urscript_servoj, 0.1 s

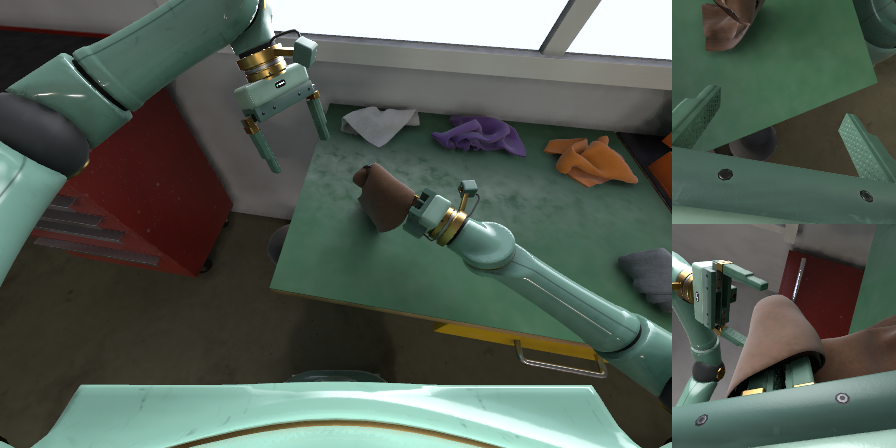R joints 21 47 -41 122 -65 2 169, 478 -84 933, 61 79 7, 40 -23 -89, 5. L joints 93 22 -71 77 147 -123 -33, 522 66 983, -29 -31 -91, -73 68 0, 109. Torso joints 259. Base. Head 0 57. Camera 169 0 1280, 54 0 -84, 0 -100 0
servoj([0.3730, 0.8239, -0.7089, 2.1369, -1.1387, 0.0416, 2.9461]) # right
rq_move(243) # right
servoj([1.6314, 0.3858, -1.2376, 1.3374, 2.5618, -2.1435, -0.5838]) # left
rq_move(3) # left
set_torso([0.259])
set_base([0.000, 0.000, 0.0000])
set_head([0.0009, 0.9990])

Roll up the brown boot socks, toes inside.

servoj([0.3952, 0.8400, -0.7398, 2.1350, -1.0328, 0.0189, 3.0320]) # right
rq_move(255) # right
set_base([0.000, 0.000, 0.0002])
set_head([0.0037, 0.9974])
